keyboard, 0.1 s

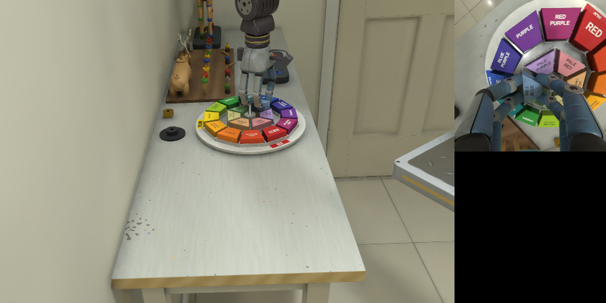R 56 498 1020, 0 100 0, -49 0 -87, 19, tips 18 -18 146, 18 17 146, -18 17 146, -18 -18 146. Base. Camera 550, -2 54 84, 100 5 0

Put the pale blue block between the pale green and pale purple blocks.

> f1 x15
